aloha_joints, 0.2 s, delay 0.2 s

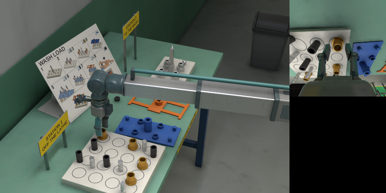R joints -6 91 242 242 0 -90 11, 990 92 45, 0 0 -100, -9 -100 0, 44. Torso joints 653. Base. Camera 464 1264 1138, 23 -77 -59, -96 -28 0
[-0.098, 1.582, 0.242, 0.242, -0.001, -1.578, 0.185, 0.46, 0.653, 0.000, 0.000, 0.000]

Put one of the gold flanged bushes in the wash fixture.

[-0.098, 1.565, 0.242, 0.242, -0.002, -1.560, 0.185, 0.46, 0.653, 0.000, 0.000, 0.000]
